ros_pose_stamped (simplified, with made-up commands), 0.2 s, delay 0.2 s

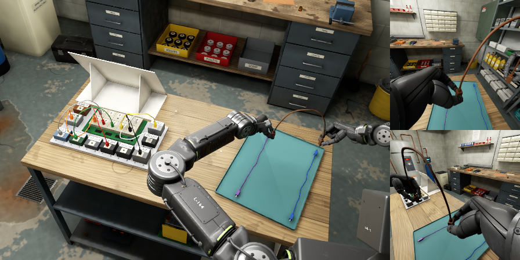R 606 -24 332, -23 63 -74, 94 34 0, 1, tips 13 30 104, 13 50 106, 5 37 55, -8 36 49, -18 34 45. L 603 151 332, 0 -67 -74, -100 0 0, 2, tips 12 -29 105, 13 -49 105, 6 -37 55, -9 -36 49, -19 -35 44. Base. Camera -225 328 1214, 67 7 -74, 16 -99 5
right_pose: {position: {x: 0.6064, y: -0.0236, z: 0.3318}, orientation: {x: -0.536, y: -0.764, z: -0.205, w: 0.296}}
right_gripper: {position: 0.0010}
right_thumb: {thumb_x: 0.0128, thumb_y: 0.0297, thumb_z: 0.1043}
right_index: {index_x: 0.0130, index_y: 0.0498, index_z: 0.1061}
right_middle: {middle_x: 0.0052, middle_y: 0.0369, middle_z: 0.0547}
right_ring: {ring_x: -0.0081, ring_y: 0.0355, ring_z: 0.0490}
right_little: {little_x: -0.0177, little_y: 0.0342, little_z: 0.0445}
left_pose: {position: {x: 0.6030, y: 0.1511, z: 0.3320}, orientation: {x: 0.660, y: -0.659, z: 0.253, w: 0.256}}
left_gripper: {position: 0.0016}
left_thumb: {thumb_x: 0.0124, thumb_y: -0.0290, thumb_z: 0.1047}
left_index: {index_x: 0.0132, index_y: -0.0493, index_z: 0.1053}
left_middle: {middle_x: 0.0056, middle_y: -0.0372, middle_z: 0.0546}
left_ring: {ring_x: -0.0085, ring_y: -0.0357, ring_z: 0.0490}
left_little: {little_x: -0.0186, little_y: -0.0347, little_z: 0.0439}
base: {forward: 0.0000, left: 0.0000, turn_left: 0.000}

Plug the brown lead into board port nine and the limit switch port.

right_pose: {position: {x: 0.6070, y: -0.0244, z: 0.3314}, orientation: {x: -0.536, y: -0.764, z: -0.205, w: 0.296}}
right_gripper: {position: 0.0005}
right_thumb: {thumb_x: 0.0132, thumb_y: 0.0367, thumb_z: 0.1023}
right_index: {index_x: 0.0140, index_y: 0.0422, index_z: 0.1040}
right_middle: {middle_x: 0.0051, middle_y: 0.0369, middle_z: 0.0549}
right_ring: {ring_x: -0.0082, ring_y: 0.0356, ring_z: 0.0485}
right_little: {little_x: -0.0174, little_y: 0.0342, little_z: 0.0446}
left_pose: {position: {x: 0.6036, y: 0.1502, z: 0.3318}, orientation: {x: 0.660, y: -0.659, z: 0.253, w: 0.256}}
left_gripper: {position: 0.0000}
left_thumb: {thumb_x: 0.0130, thumb_y: -0.0352, thumb_z: 0.1031}
left_index: {index_x: 0.0138, index_y: -0.0431, index_z: 0.1033}
left_middle: {middle_x: 0.0055, middle_y: -0.0372, middle_z: 0.0539}
left_ring: {ring_x: -0.0086, ring_y: -0.0358, ring_z: 0.0491}
left_little: {little_x: -0.0179, little_y: -0.0347, little_z: 0.0439}
base: {forward: 0.0114, left: 0.0593, turn_left: -0.115}
